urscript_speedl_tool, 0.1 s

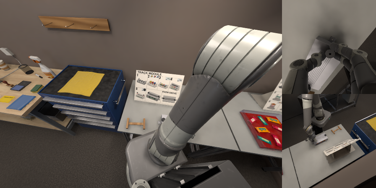R 365 702 284, 0 100 -1, 30 -1 -96, 19, tips 0 -20 175, 30 10 175, 0 23 178, -30 94 177. Base. Camera 787, 0 78 63, 100 0 0

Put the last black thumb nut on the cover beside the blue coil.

speedl(in_tool([-0.001, -0.018, 0.000, 0.06, -0.02, 1.82]), a=5)
rq_move(248)
set_thumb([0.000, 0.000, 0.000])
set_index([0.000, 0.000, 0.000])
set_middle([0.000, 0.000, 0.000])
set_ring([0.000, 0.000, 0.000])
set_base([0.000, 0.000, 0.00])
